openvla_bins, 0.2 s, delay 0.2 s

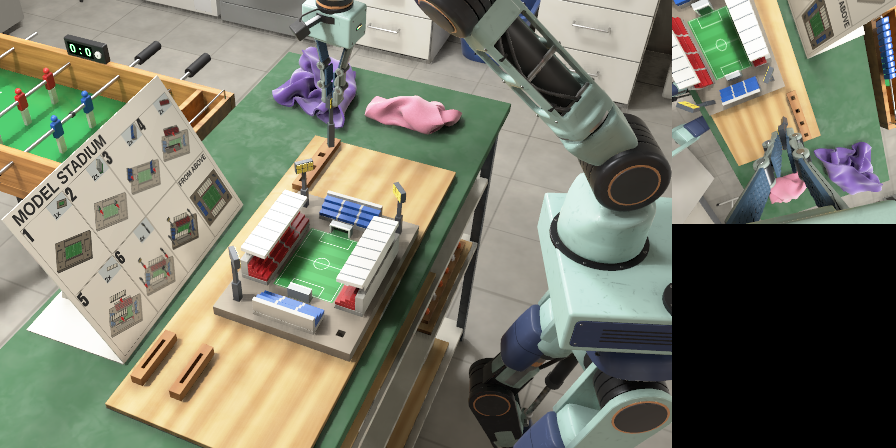R -6 -241 1440, -2 70 71, -87 -36 33, 9. Base. Camera 1016, 0 -74 -67

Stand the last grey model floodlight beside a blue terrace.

130 152 100 132 89 90 0 128 128 128
